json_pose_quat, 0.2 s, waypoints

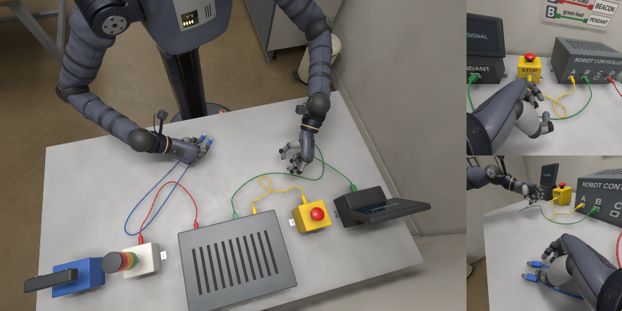R 348 -150 39, -22 66 -72, 95 32 0, 13, tips 15 27 124, 15 67 125, 6 43 74, -10 40 66, -22 39 60. L 581 39 76, -12 -69 -72, -98 17 0, 14, tips 17 -27 106, 17 -68 108, 6 -44 74, -10 -40 66, -21 -40 59. Base. Camera 710 -274 826, -31 23 -92, 55 83 2
{"right": {"position": [0.348, -0.150, 0.039], "rotation": [0.305, -0.541, -0.753, -0.219], "gripper": 0.013, "thumb": [0.015, 0.027, 0.124], "index": [0.015, 0.067, 0.125], "middle": [0.006, 0.043, 0.074], "ring": [-0.010, 0.040, 0.066], "little": [-0.022, 0.039, 0.060]}, "left": {"position": [0.581, 0.039, 0.076], "rotation": [0.287, 0.596, -0.710, 0.242], "gripper": 0.014, "thumb": [0.017, -0.027, 0.106], "index": [0.017, -0.068, 0.108], "middle": [0.006, -0.044, 0.074], "ring": [-0.010, -0.040, 0.066], "little": [-0.021, -0.040, 0.059]}, "base": [0.000, 0.000, 0.000]}

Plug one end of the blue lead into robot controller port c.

{"right": {"position": [0.350, -0.137, 0.027], "rotation": [0.317, -0.498, -0.782, -0.201], "little": [-0.021, 0.039, 0.060]}, "left": {"position": [0.582, 0.039, 0.076], "middle": [0.006, -0.043, 0.074], "ring": [-0.010, -0.040, 0.067]}}
